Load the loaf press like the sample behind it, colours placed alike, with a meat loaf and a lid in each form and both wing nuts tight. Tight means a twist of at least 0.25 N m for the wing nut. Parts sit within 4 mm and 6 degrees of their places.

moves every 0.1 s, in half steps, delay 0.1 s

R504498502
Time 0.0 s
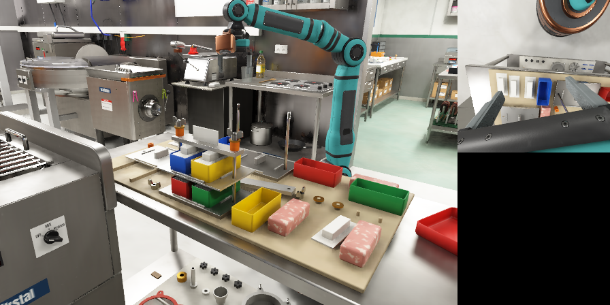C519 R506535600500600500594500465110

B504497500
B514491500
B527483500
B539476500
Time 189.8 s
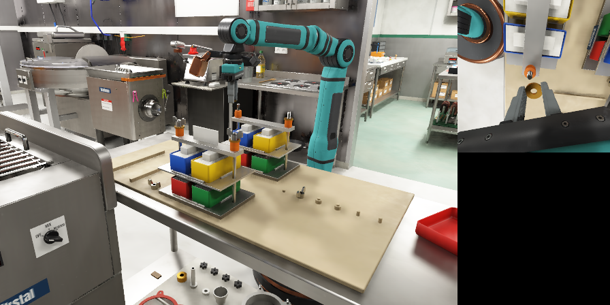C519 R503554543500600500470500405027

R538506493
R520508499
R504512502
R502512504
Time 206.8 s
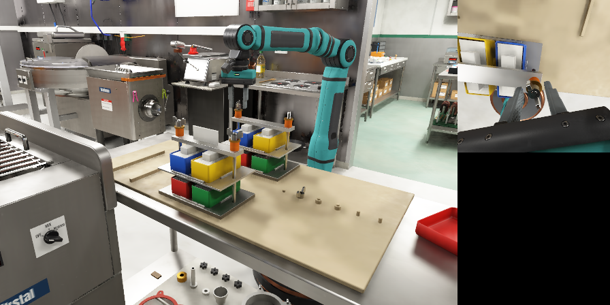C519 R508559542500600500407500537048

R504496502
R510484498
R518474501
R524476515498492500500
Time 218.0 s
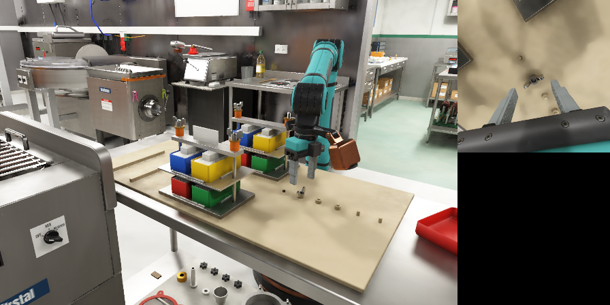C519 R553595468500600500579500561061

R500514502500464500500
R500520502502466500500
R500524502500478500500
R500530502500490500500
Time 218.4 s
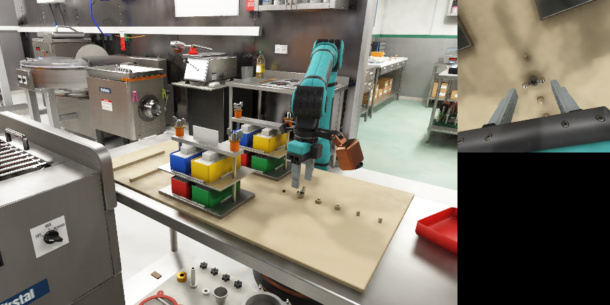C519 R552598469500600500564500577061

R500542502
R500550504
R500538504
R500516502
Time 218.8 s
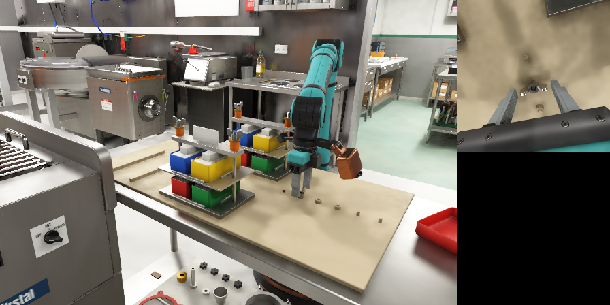C519 R552607469500600500562500578061

hold
R500498502500500500460
R500498502500500500460
R500498502500500500460
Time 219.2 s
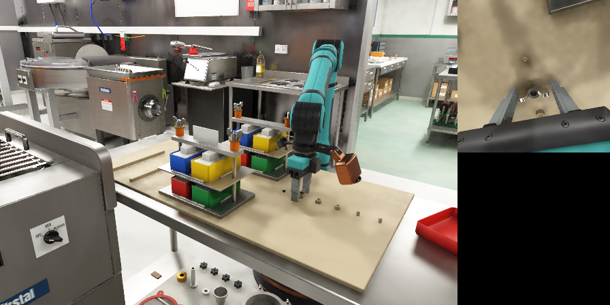C519 R552608469500600500562500578047

R500498502500500500490
R500498502500500500490
R502498502500500500490
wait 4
R500474502
R500448502500502500500
R498420510500514500500
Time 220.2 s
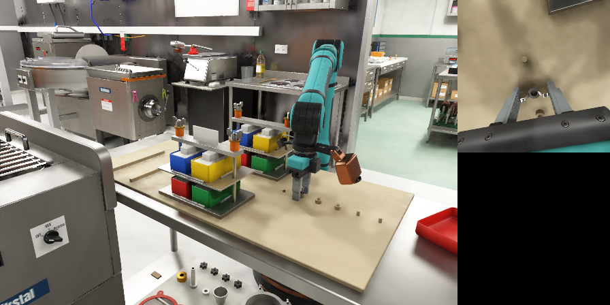C519 R552606469500600500562500578047

R495408520500528500500
R493408528500538500500
R493414530500540500500
R495426532500542500500
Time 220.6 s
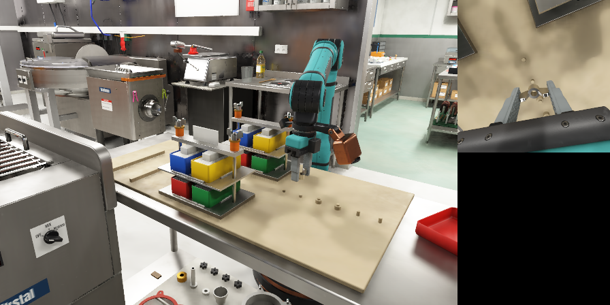C519 R551590472500600500575500566047

R495432530500542500500
R495436532500542502500
R493440530500542502500
R491452530500542500500
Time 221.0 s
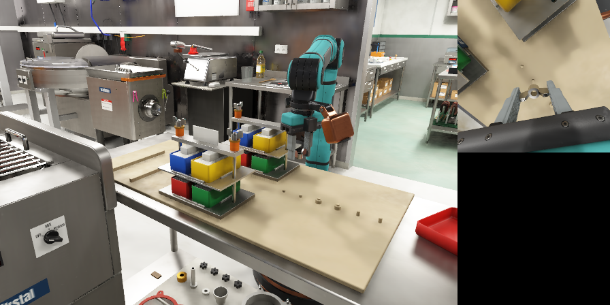C519 R550577478500600500590500543047

R489460530500542500500
R489466532500542500500
R491466534500540500500
R493468534500540500500
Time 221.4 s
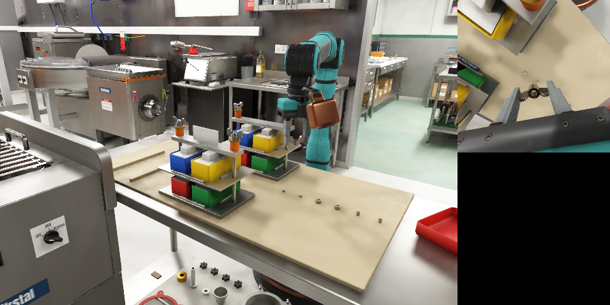C519 R548570483500600500599500517047

R493468532500542500500
R495468532500542500500
R493466532500542500500
R493466532500542502500
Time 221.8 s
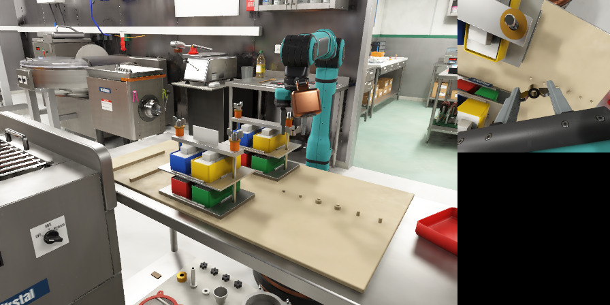C519 R547565489501600500599499490047

R491466532502542502500
R491464532502540500500
R491464532500540500500
R493466534500542500500
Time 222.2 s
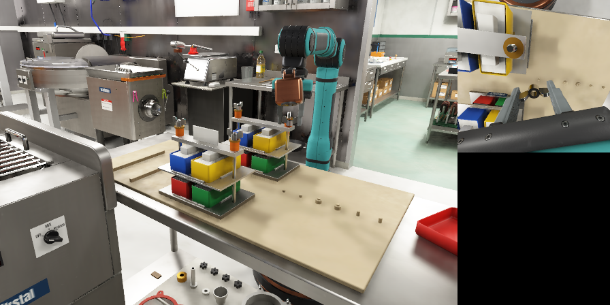C519 R545559494500600500593500464047

R493470534500542500500
R493474532500542500500
R491478530500542500500
R491484532500542502500
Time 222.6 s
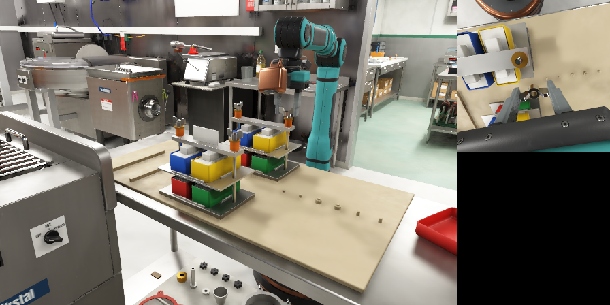C519 R543554500501600500580499440047

R491490532500542502500
R493496532500540500500
R493500528500538500500
R495502520502526500500
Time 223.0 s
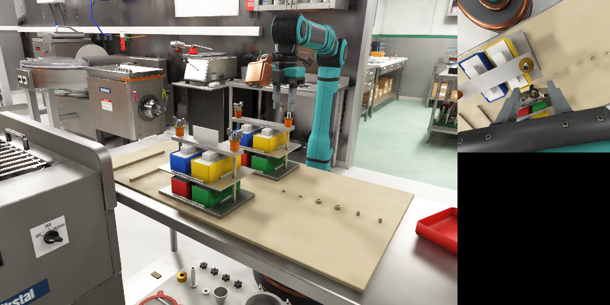C519 R541552506500600499561499420047

hold
hold
hold
hold
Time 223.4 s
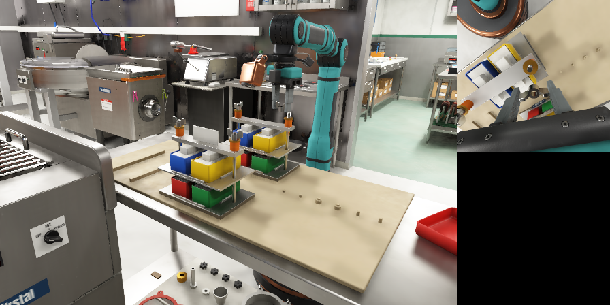C519 R541553507500600500554500416047

R522496515498500500500
R539496527
R543498531498500502500
R531504521
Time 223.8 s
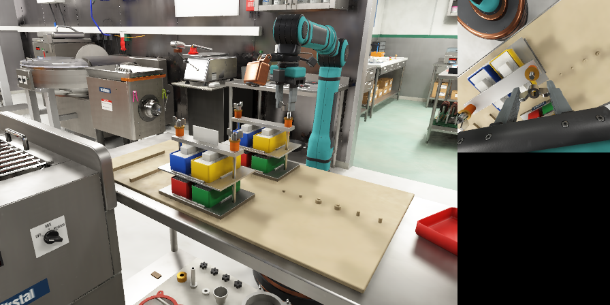C519 R546553511500600499554500416047

R516508508
R506510504
R502512502
R502512502
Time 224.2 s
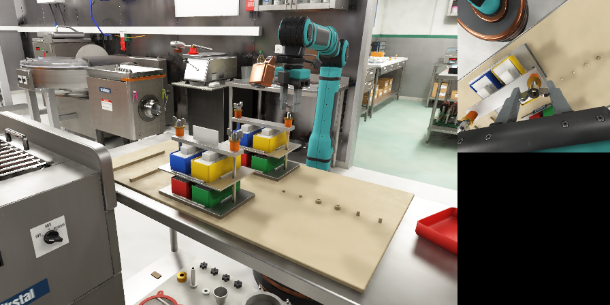C519 R548555512499600500554500416047

hold
R502502502
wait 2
R502502502
R502508502
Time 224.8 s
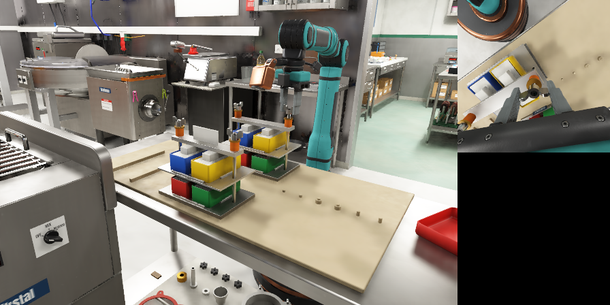C519 R548556512499600499554500416047

R502512502
R500510500
R500506500
hold
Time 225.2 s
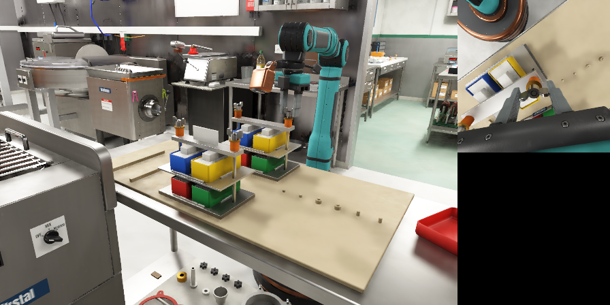C519 R548558512499600500554500416047

hold
R502498500500544500500
R502500500500588500500
R502500500498618500500
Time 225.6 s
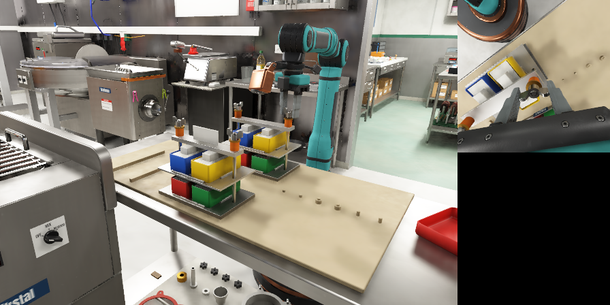C519 R548558512499600500548500412047

R502500498498624500500
R502500498498624500500
R502500498498624500500
R500500498498624500500
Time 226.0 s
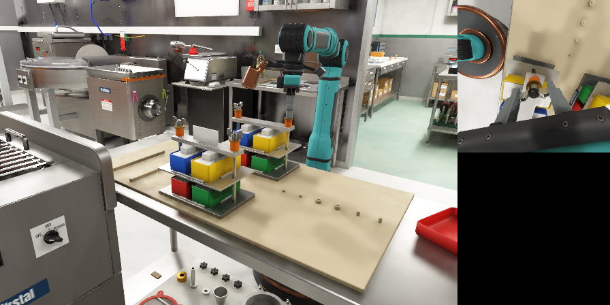C519 R548558511499600500463500407047

R500500498498616500514
R500500500498580500510
R502500500498538500500
R502498502
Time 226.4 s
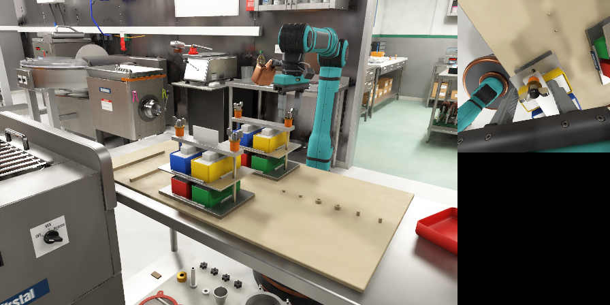C519 R548559511500600500415500448057

hold
hold
R502498502500456500500
R502498504500412500500
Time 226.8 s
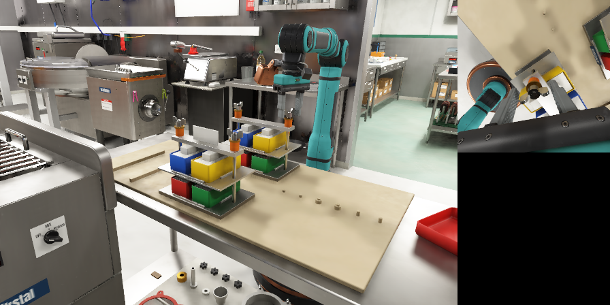C519 R548559511500600500415499448057

R502498504500384500500
R502498504500380500500
R502498502500378502500
R502498502500378502500
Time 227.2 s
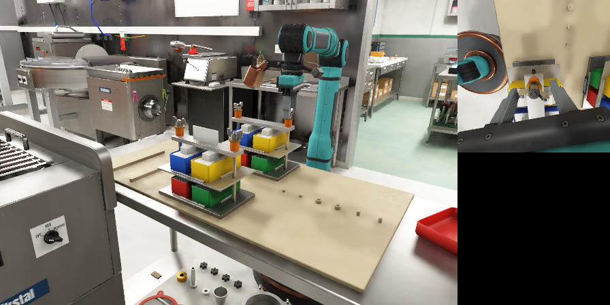C519 R548559511500600500470500404057

R502498504500378502500
R500496506500386500491
R494484512500424500500
R486472516498464498500
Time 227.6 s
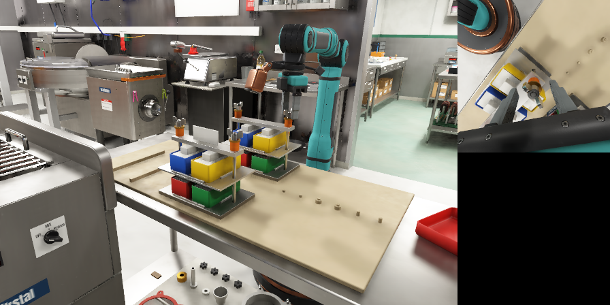C519 R548559512499600500544500410048

R472476507498480500500
R462488495500476500500
R456496497500470500500
R458498509500468500500
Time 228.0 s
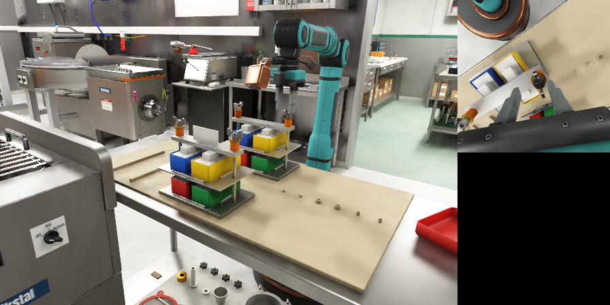C519 R543555512500600500559500420048

R471498527500468500500
R485498536500468500500
R499498538500468500500
R513500534500468502500
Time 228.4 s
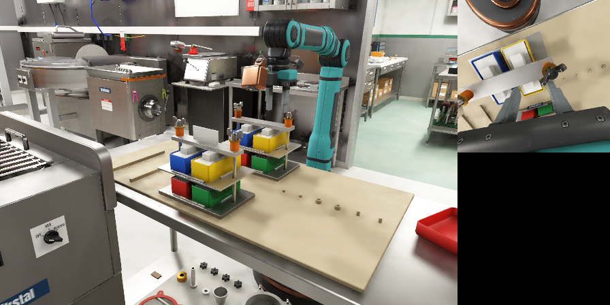C519 R538555516501600500575499434048

R525500527500466502500
R533500517500466500500
R538498501500466500500
R537498481500468500500
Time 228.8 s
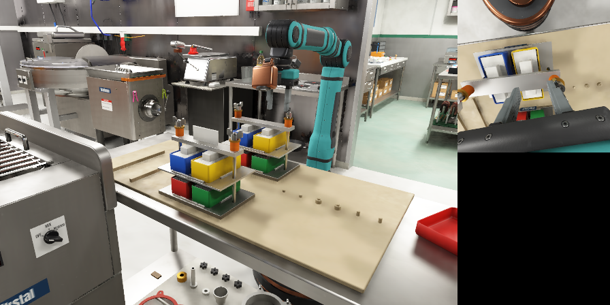C519 R541556520500600499586500449048

R525498465500468500500
R511498454500466498500
R500498448500466498500
R492498450500468498500
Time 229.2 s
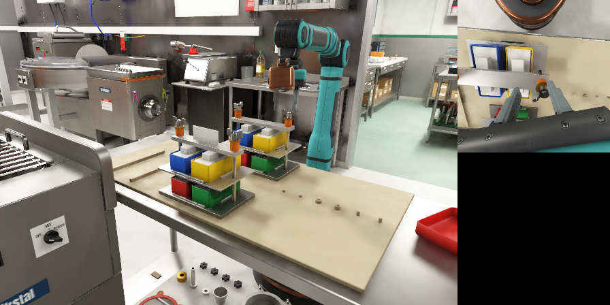C519 R545556514500600500596500471048

R479498459500468500500
R467498473500468500500
R458496489498468500500
R458496505498468500500
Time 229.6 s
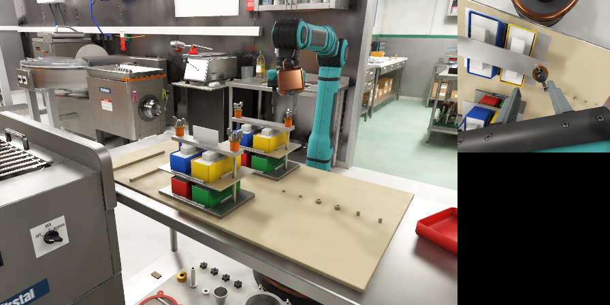C519 R542556507500600501599500490048

R469498521498468500500
R483498531500468500500
R495498538500468502500
R505498538500466502500
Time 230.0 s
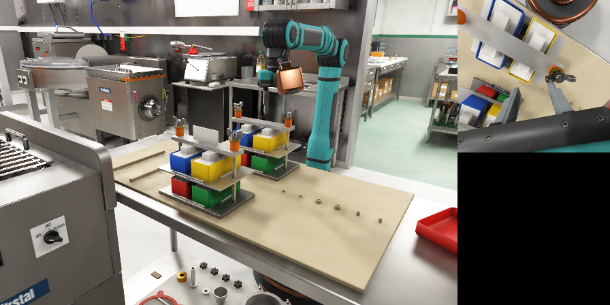C519 R536556509501600500599499513048

R521498533500466500500
R537500519500466500500
R544500499500468500500
R545500481502468500500
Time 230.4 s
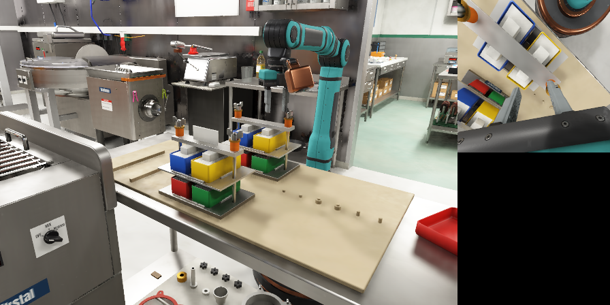C519 R540556514500600499594500534047

R539498467502468500500
R531498461500466500500
R519498457498466500500
R505498454500468500500
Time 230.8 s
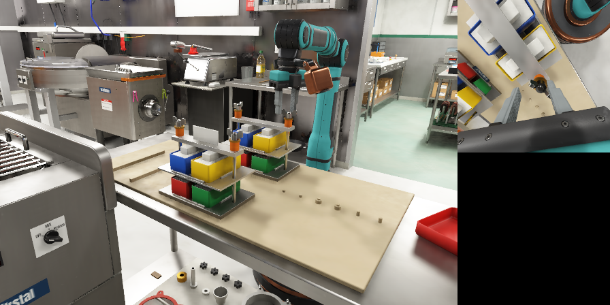C519 R546556508500600500584500554048

R487500460500468498500
R475500467500468498500
R468498487498468500500
R470498505498468500500
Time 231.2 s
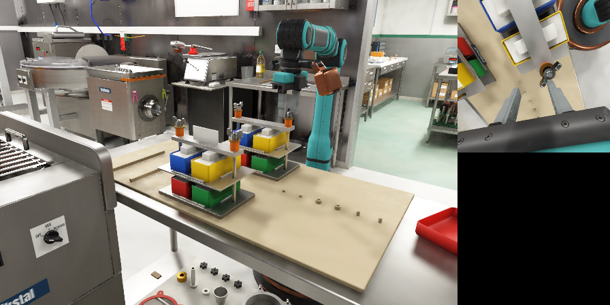C519 R544556501500600500571500570048

R471496519498468500500
R475496527500468500500
R487498534500466502500
R507498538500466502500
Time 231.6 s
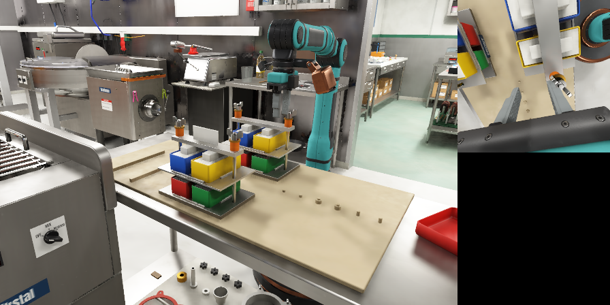C519 R539556503501600499557500582048

R529498535500466502500
R541498525502468500500
R548498511502468500500
R550500496502468500500
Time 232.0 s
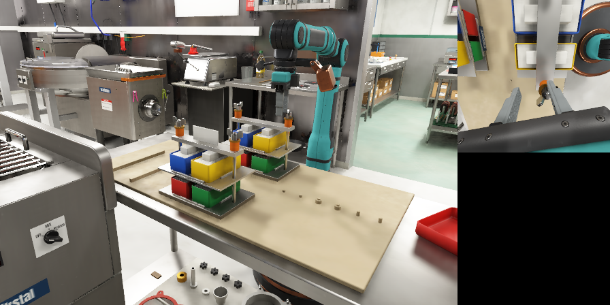C519 R543556509500600499535501594048

R551500484500466500500
R547500475500468498500
R531498465500468498500
R513498460500468498500
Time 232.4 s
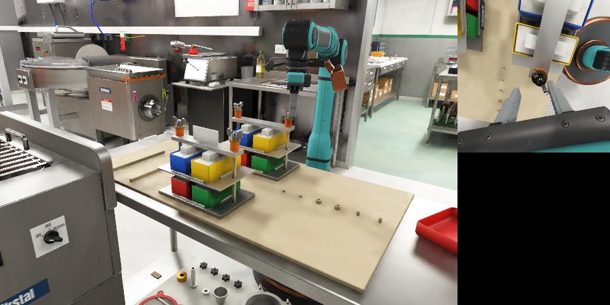C519 R552556506500600500515500599048

R493498466500468500500
R477500477500468500500
R468500489498468500500
R466500497498466500500
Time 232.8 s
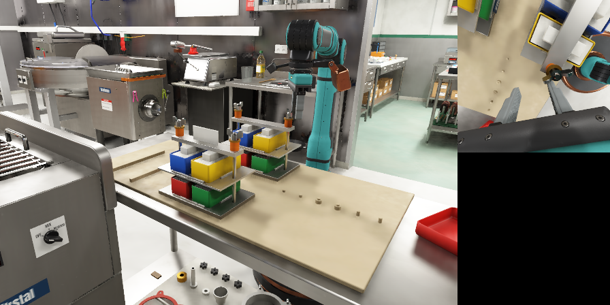C519 R550556500500600500494500600048

R470500511500466500500
R475500525500466500500
R487498540500468500500
R503498546500468502500
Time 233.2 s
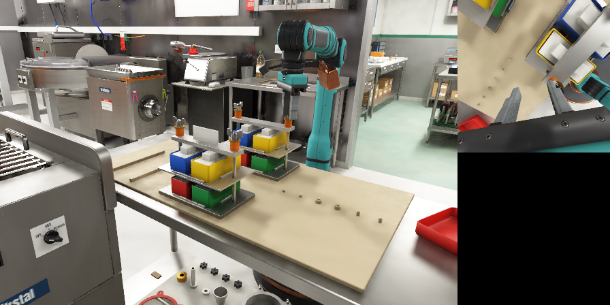C519 R545557502501600500472501596047

R519496543500468502500
R537496535500466502500
R547498527502466500500
R545498523502470500500
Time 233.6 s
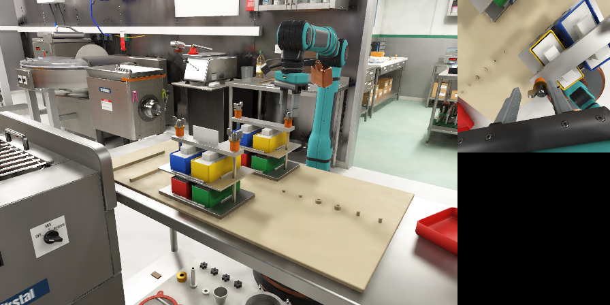C519 R549557509500600499452501588048

R511496516502480500500
R474496509
R466496503
R480498501
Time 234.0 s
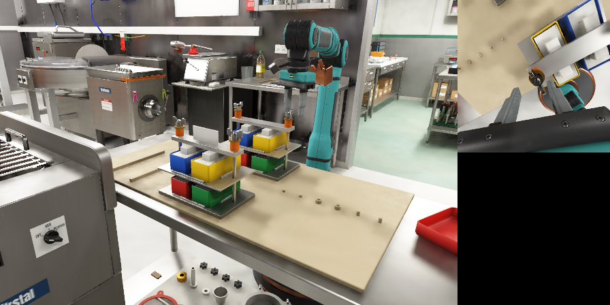C519 R549556511500600500442500581048

hold
hold
hold
R500502502498498500500
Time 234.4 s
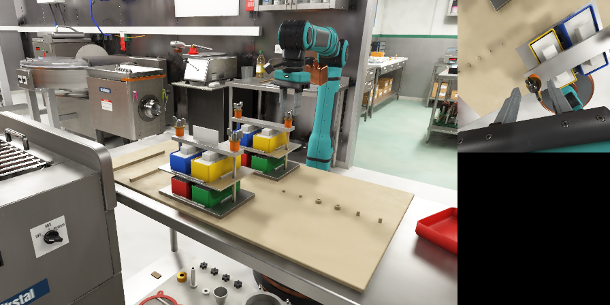C519 R548556511500600500442500582048

R500506502498496500500
R500512502
R500516500
R500512500
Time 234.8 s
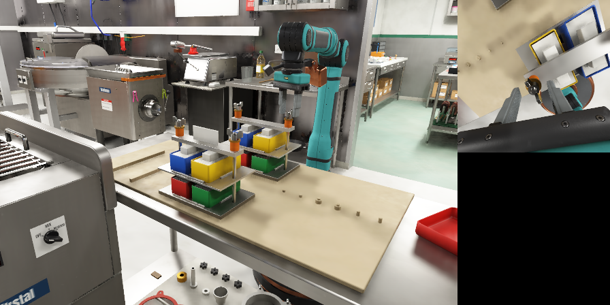C519 R548559511500600499441500581048

hold
hold
R502498502500500500460
R502498502500500500460
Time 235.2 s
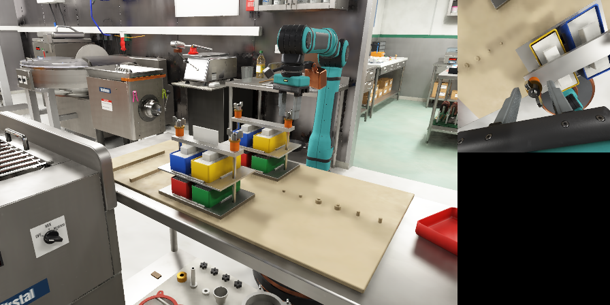C519 R548559511500600499441500581042

R502498502500500500460
R500498502500500500480
hold
hold
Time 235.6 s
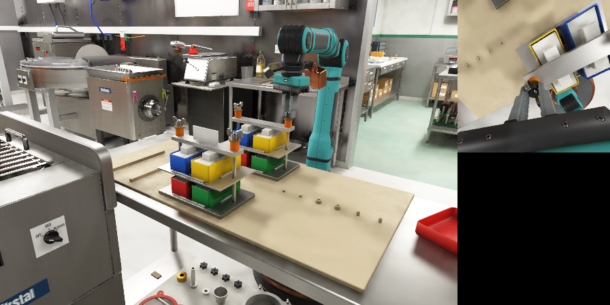C519 R548560511500600500441500581018

hold
hold
R502498502500532500500
R502498502500564500500
R502498502500586500500
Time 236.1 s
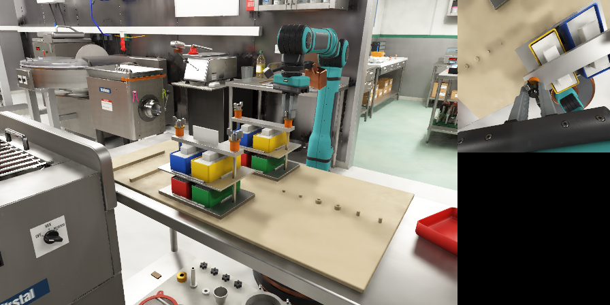C519 R548560511500600500450500587018

R502498500500590500500
R500498500498590500500
R500498500498590500500
R500498500498590500500
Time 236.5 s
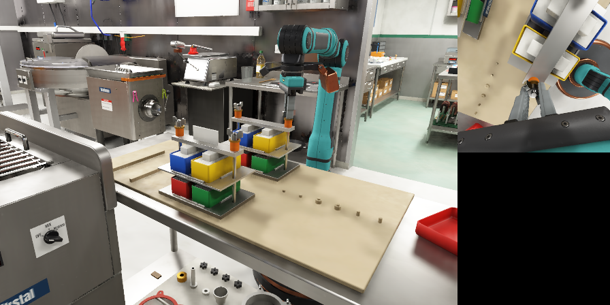C519 R548560511500600500506500600018

R500498500498590500500
R500498498498590500500
R500498498498590500500
R500498498498590500500
